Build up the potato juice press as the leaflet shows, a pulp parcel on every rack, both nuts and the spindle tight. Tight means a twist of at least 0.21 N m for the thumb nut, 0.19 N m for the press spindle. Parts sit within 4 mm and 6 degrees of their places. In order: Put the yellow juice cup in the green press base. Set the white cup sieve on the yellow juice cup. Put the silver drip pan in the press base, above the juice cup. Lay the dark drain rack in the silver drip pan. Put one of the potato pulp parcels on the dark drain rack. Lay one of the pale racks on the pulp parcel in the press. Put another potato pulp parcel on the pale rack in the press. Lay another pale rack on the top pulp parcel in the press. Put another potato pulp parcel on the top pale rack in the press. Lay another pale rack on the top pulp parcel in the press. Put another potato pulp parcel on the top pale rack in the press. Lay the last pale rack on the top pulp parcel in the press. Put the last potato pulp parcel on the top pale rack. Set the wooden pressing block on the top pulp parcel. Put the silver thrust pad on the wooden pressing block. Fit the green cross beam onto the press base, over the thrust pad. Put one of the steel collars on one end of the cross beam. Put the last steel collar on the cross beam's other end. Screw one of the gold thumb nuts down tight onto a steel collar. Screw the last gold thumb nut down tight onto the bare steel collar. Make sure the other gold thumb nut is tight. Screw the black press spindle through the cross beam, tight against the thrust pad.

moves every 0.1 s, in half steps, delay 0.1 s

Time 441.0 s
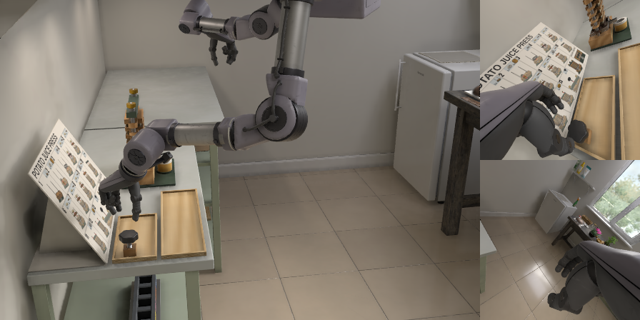C522 R484606765500600500586500550039t514520624i523574625m505573626r489540566l473538559e522561697 L427657557500600500579500439054t515488624i524419625m505419625r489460566l473462559e522588527

L501560504
L500554500
L500542500
L501530502t500497500i500502500m500501500
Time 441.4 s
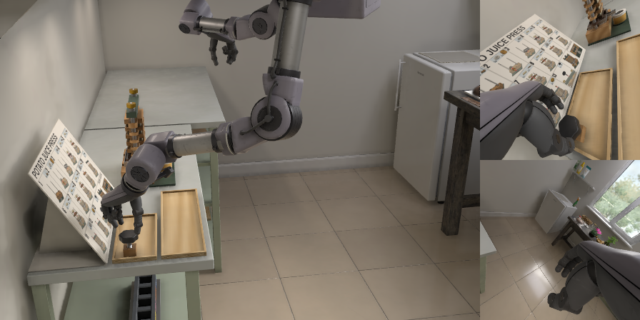C522 R484606765500600500586500550039t514520624i523574625m505573626r489540566l473538559e522561697 L427668558500600500579500439054t515488624i524419625m505419625r489460566l473462559e519589531

L500518500500500500500t500494500i499505500m500505500
L499508498t500491500i499508500m500508500
Lt500489500i499510500m500510500
Lt500498500i500501500m500501500
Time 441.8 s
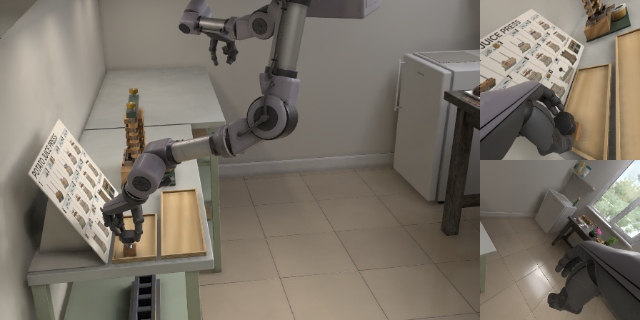C522 R484606765500600500586500550039t514520624i523574625m505573626r489540566l473538559e522561697 L427672558500600500579500439044t515483624i523424625m505424625r489460566l473462559e518589533

Lt501489498i500504500m500504499r500500498l500500499
Lt502476494i499509498m500509497r500500497l500500497
Lt503471491i499514497m500514495r500500497
Li499515496r500500497l500500498
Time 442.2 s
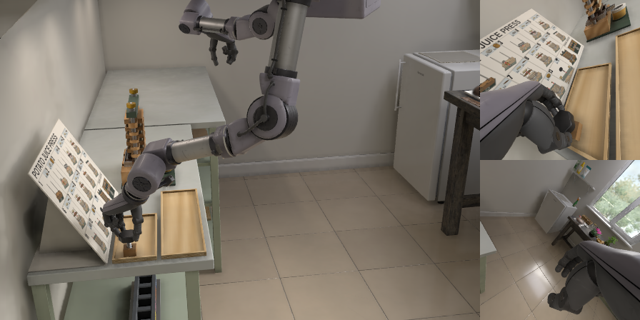C522 R484606765500600500586500550039t514520624i523574625m505573626r489540566l473538559e522561697 L427672558500600500579500439037t515478624i523426625m505426625r489460564l473462558e518589533

L500484500t503471491i499518496m500517495r500500497l500500498
L500454500r500500497l500500498
L493428500500494500500i499517496r500500497l500500498
L482414499500486500500
